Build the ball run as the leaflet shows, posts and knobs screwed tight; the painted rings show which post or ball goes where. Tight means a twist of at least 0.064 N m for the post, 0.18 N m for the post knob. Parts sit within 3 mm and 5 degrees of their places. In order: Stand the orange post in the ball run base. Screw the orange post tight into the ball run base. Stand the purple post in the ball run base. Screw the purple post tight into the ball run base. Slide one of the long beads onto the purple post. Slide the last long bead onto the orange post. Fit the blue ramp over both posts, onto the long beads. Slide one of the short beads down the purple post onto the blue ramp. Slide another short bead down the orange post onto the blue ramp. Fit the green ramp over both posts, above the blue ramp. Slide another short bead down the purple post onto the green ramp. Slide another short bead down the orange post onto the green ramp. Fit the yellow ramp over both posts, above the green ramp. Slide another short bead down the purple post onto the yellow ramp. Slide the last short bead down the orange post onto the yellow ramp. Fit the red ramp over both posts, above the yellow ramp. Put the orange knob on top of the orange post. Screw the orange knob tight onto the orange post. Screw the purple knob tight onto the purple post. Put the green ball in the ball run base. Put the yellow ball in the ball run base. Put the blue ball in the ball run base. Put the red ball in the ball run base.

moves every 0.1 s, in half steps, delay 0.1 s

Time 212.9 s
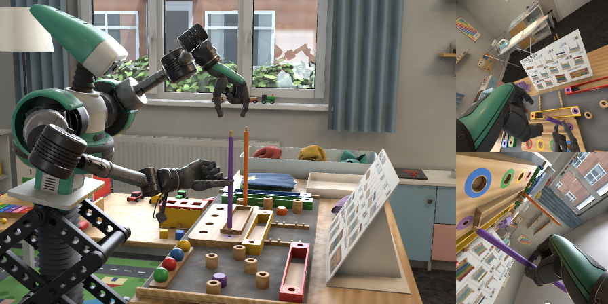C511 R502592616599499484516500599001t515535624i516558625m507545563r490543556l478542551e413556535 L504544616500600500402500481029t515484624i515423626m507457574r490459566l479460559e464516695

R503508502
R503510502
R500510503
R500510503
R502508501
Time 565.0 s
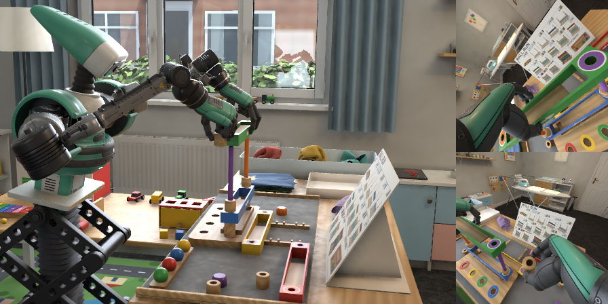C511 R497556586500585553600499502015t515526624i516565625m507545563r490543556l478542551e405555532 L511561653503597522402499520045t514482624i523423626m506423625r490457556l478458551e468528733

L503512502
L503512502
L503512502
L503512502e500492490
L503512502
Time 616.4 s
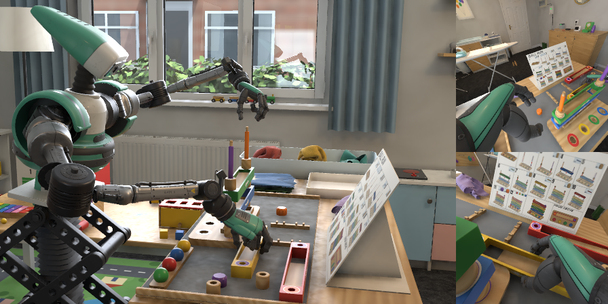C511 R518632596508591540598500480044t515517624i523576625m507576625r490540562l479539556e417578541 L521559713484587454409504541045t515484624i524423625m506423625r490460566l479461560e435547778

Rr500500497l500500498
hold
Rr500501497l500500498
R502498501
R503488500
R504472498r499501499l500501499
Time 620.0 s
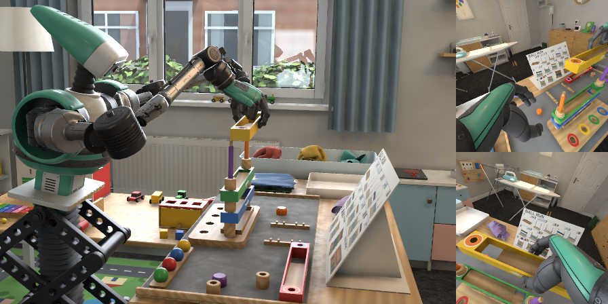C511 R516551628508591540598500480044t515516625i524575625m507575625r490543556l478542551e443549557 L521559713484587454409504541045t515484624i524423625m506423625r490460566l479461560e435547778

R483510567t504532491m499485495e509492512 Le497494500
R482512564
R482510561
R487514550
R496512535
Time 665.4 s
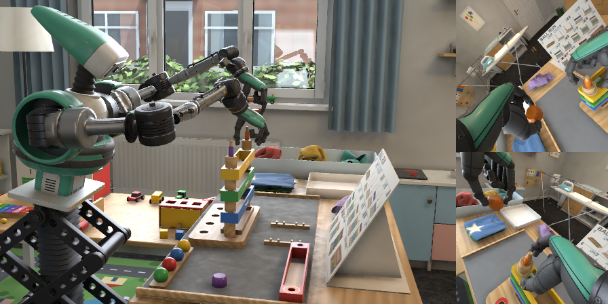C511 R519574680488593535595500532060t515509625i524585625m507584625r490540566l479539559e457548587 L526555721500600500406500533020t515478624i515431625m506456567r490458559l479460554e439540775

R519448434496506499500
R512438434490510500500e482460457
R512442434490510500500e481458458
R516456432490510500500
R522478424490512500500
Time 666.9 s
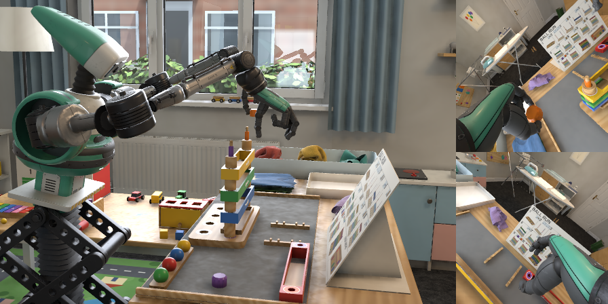C511 R533560617497599515600503505064t515507625i524586625m507586625r490540566l479539559e446540564 L526555721500600500406500533020t515478624i515431625m506456567r490458559l479460554e439539775

R513554425492510501500
R515554424492512501500
R513554425491512498500
R513554425491510498500
R515554426491510498500e472514467
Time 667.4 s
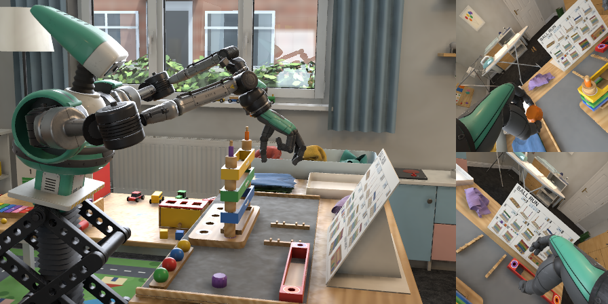C511 R536575594498600507600502494064t515507625i524586625m507586625r490540566l479539559e440547555 L526555721500600501406500533020t515478624i515431625m506456567r490458559l479460554e439539775

R516556425490510500500
R515554424490510500500
R515562429493510500500
R516568435493508500500
R517574443493506500500
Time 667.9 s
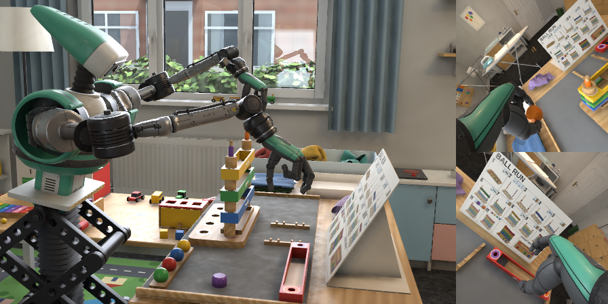C511 R539588576499600500599501486064t515507625i524586625m507586625r490540566l479539559e438550551 L526555721500600500406500533020t515478624i515431625m506456567r490458559l479460554e439539775

R515578449494506498500
R515582454496506499500
R515582456496506499500e492524491
R513584472e495524494
R510584487e495528496
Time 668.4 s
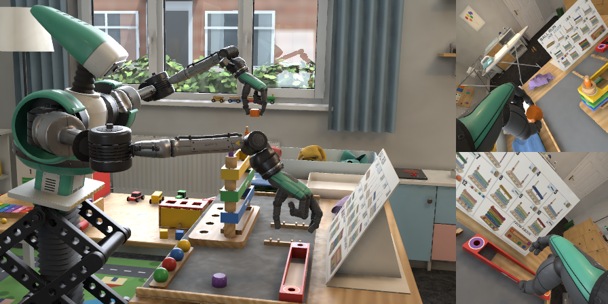C511 R542608562499600495598500481064t515507625i524586625m507586625r490540566l479539559e437558551 L526555721500600501406500533020t515478624i515431625m506456567r490458559l479460554e439540775

R508564499
R506540502
R503520502
hold
hold
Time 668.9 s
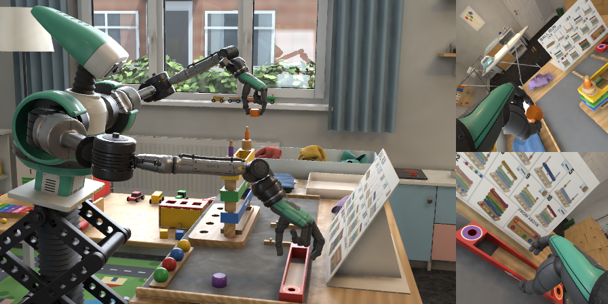C511 R543622560499600495598500480064t515507625i524586625m507586625r490540566l479539559e438563552 L526555721500600501406500533020t515478624i515431625m506456567r490458559l479460554e439540774

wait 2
R503506502
R504512501
R503520502
R502524501
R502528501
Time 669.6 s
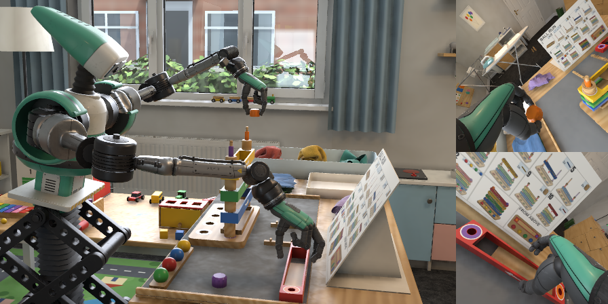C511 R544624560499600495598500480064t515507625i524586625m507586625r490540566l479539559e439564553 L526555721500600501406500533020t515478624i515431625m506456567r490458559l479460554e439540774

R502528501
R502528501
R502526501
R502522501
R504514501
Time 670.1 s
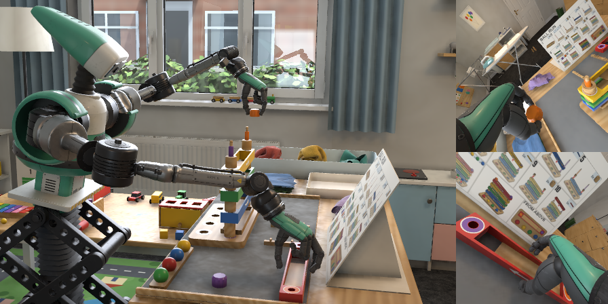C511 R543631560499600495598500480064t515507625i524586625m507586625r490540566l479539559e439567554 L526555721500600501406500533020t515478624i515431625m506456567r490458559l479460554e439540774

hold
hold
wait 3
R501504498
hold
hold
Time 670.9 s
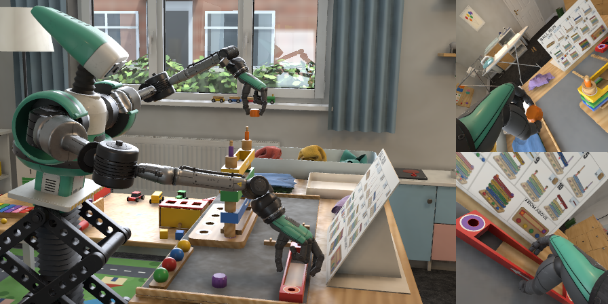C511 R543632559499600495598500480064t515507625i524586625m507586625r490540566l479539559e439567554 L526555721500600501406500533020t515478624i515431625m506456567r490458559l479460554e439540774

hold
Rt500505500i500494500m500495500
hold
Ri500495500m500495500
Rt500504500i500495500m500495500
Ri500495500m500495500
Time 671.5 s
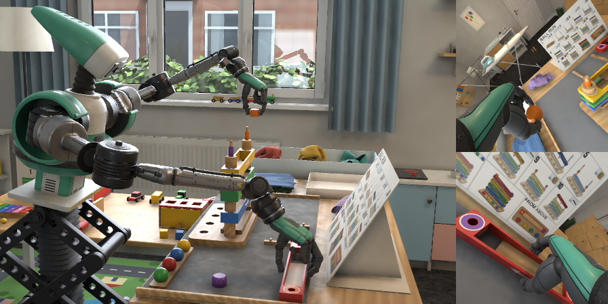C511 R543632559499600495598500480055t515512625i524581625m507582625r490540566l479539559e439567554 L526555721500600501406500533020t515478624i515431625m506456567r490458559l479460554e439540774

Rt500504500i500495500m500495500
Rt499504500i499500500m500495500
Rt500501500i500499500m500499500
Rt500511498i499494499m500495498r500500499l500500499
R502502501t502523495i499488498m499489496r500500497l500500497
Rt502530492i499485497m499485495
Rt502529493r500500497l501500497
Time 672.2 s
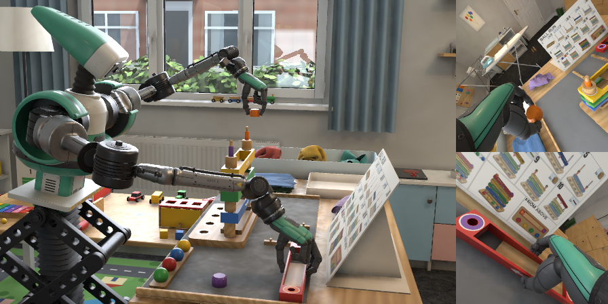C511 R543632559499600495598500480045t515516624i523576625m506576625r490540565l479539558e439567554 L526555721500600501406500533020t515478624i515431625m506456567r490458559l479460554e439540774

Rt502530493i499483497m500484496r500500497l501501498
Rr500500497l501501498
Rt502530492r500500497l500500498
hold
Rr500501497l500500498
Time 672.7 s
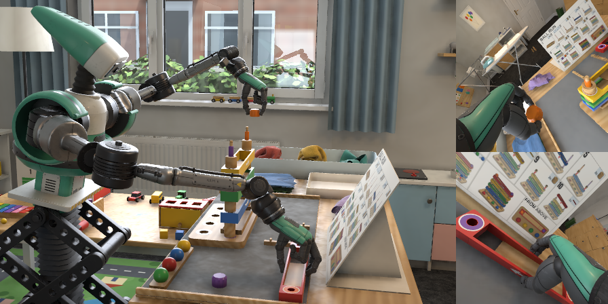C511 R543632559499600495598500480044t515516624i524575625m507575625r490540560l479540554e439567554 L526555721500600501406500533020t515478624i515431625m506456567r490458559l479460554e439540774

hold
hold
R502494504r499501499l500501499
R502486504
R502472504
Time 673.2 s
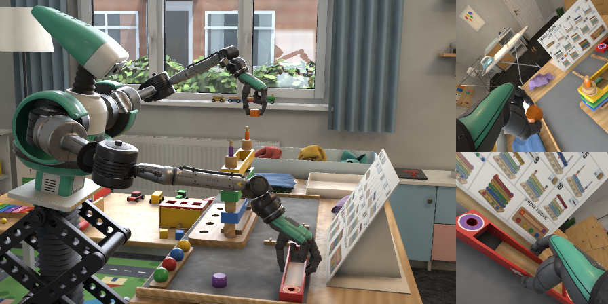C511 R543631560499600495598500480044t515516624i524575625m507576625r490541557l479540552e439567554 L526555721500600501406500533020t515478624i515431625m506456567r490458559l479460554e439540774

R500462507r500502499l500501499
R495460506499496502500
R490466507499490502500
R482476507500482500500
R474486511500474500500e462488464
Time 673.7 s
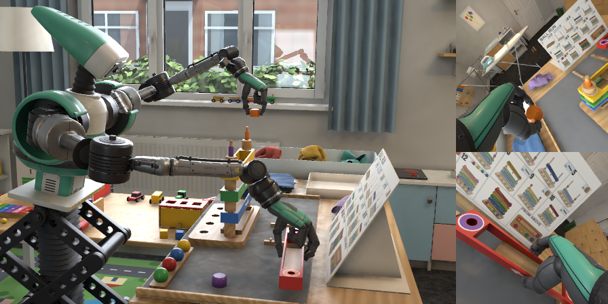C511 R541621561500600494599500487044t515516624i524575625m507576625r490543556l478542551e436563550 L526555721500600500406500533020t515478624i515431625m506456567r490458559l479460554e439540775

R471494508500470500500
R468494509502468501500
R468494509502468501500
R468494509500470500500
R474496508500470500500
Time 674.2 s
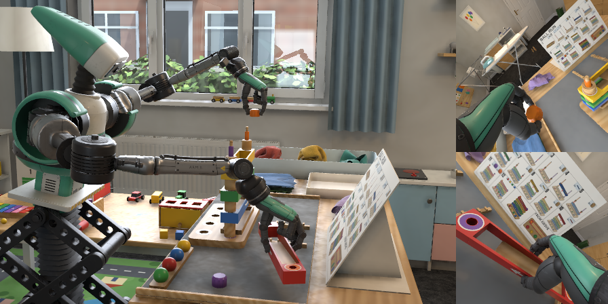C511 R533619563501600495599500513044t515516624i524575625m507576625r490543556l478542551e429562544 L526555721500600500406500533020t515478624i515431625m506456567r490458559l479460554e439540774

R478496506500470503500t503531492
R484498505500468503500
R486500505500468500500
R488504506500470500500
R486504505500470500500
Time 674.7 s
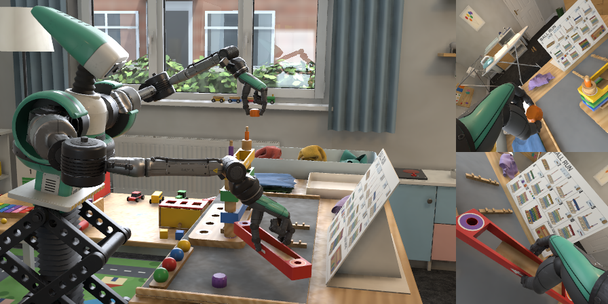C511 R527618564503600495592500540044t515516624i524575625m507576625r490543556l478542551e424563541 L526555721500600501406500533020t515478624i515431625m506456567r490458559l479460554e439540774

R486502505502470501500
R486502505502470501500
R486502505500470500500e492500494
R486504505500470500500e492498494
R486502505500470500500
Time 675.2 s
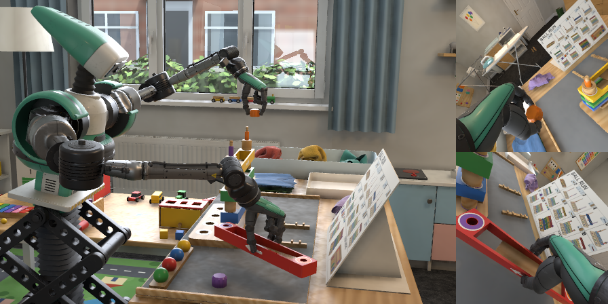C511 R523619565504600496577499564044t515516624i524575625m507576625r490543556l478542551e423564541 L526555721500600501406500533020t515478624i515431625m506456567r490458559l479460554e439540774

R486504505499470502500
R489502504499470502500
R491502506500468500500
R494504505500468500500t504531492
R496506505500470500500
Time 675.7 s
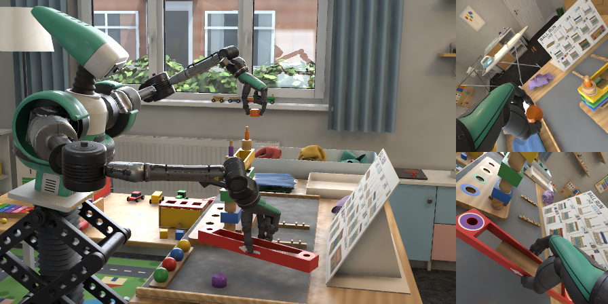C511 R520619566505600497556500583044t515516624i524575625m507576625r490543556l478542551e425565542 L526555721500600501406500533020t515478624i515431625m506456567r490458559l479460554e439540774

R496508505499470502500
R498508503499470502500
R498506503500470500500
R498506503502470501500
R498508503499470502500
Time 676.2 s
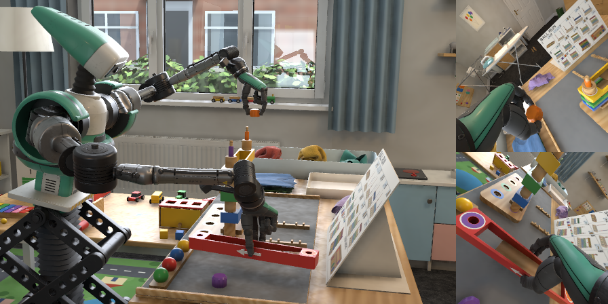C511 R518621566506600499531500595044t517516625i524575625m507575625r490543556l478542551e430567545 L526555721500600501406500533020t515478624i515431625m506456567r490458559l479460554e439540774

R499508502499470502500
R499508504500470500500
R499508504500470500500
R500522503500474500500
R502532501499478502500
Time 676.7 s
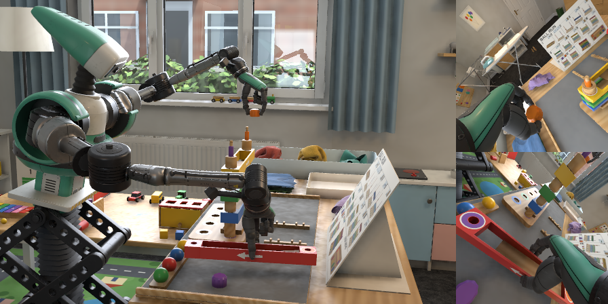C511 R517623567506600500504500600044t517516625i524575625m507575625r490543556l478542551e436568551 L526555721500600501406500533020t515478624i515431625m506456567r490458559l479460554e439540774

R502532501499486502500
R502520501498492499500
R502510501
Rt501531492m499485495
R502502501499500502500
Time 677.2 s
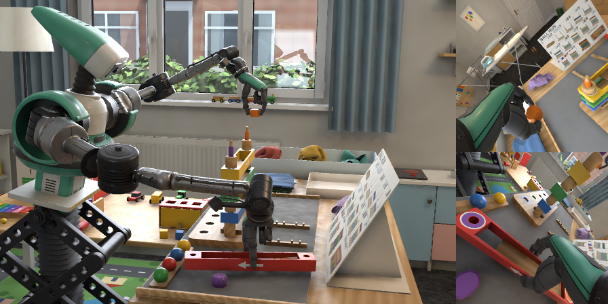C511 R517628567506600500494500600044t517516625i524575625m507575625r490543556l478542551e440570556 L526555721500600501406500533020t515478624i515431625m506456567r490458559l479460554e439540774

hold
hold
hold
R503502502
R503506502
R503508500
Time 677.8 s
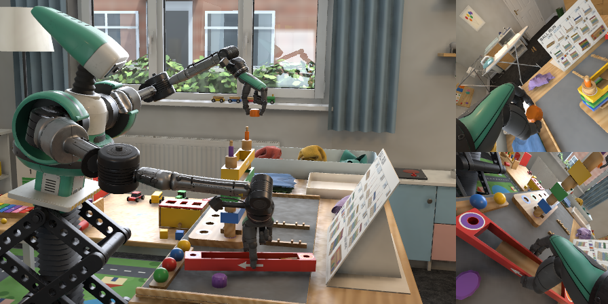C511 R517628567505600500494500600044t516516624i524575625m507575625r490543556l478542551e440570556 L526555721500600501406500533020t515478624i515431625m506456567r490458559l479460554e439540774

R503510500
R503510502
R503510502
R502510501
R502510501
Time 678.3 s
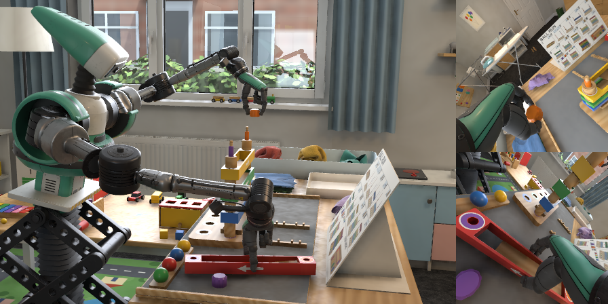C511 R517631567505600500494500600044t516516624i524575625m507575625r490543556l478542551e441571557 L526555721500600501406500533020t515478624i515431625m506456567r490458559l479460554e439540774

R502508501
R504506501
hold
R502500501
hold
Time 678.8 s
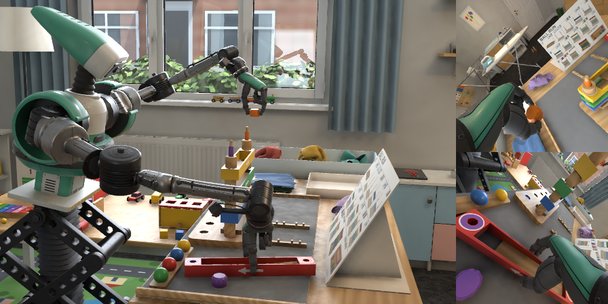C511 R517632567506600500494500600044t516516624i524575625m507575625r490543556l478542551e441571558 L525555721500600501406500533020t515478624i515431625m506456567r490458559l479460554e439540774

hold
hold
R503502502
hold
Rt501525495i498487498m499488497
Rt500510499i499495499m500495499
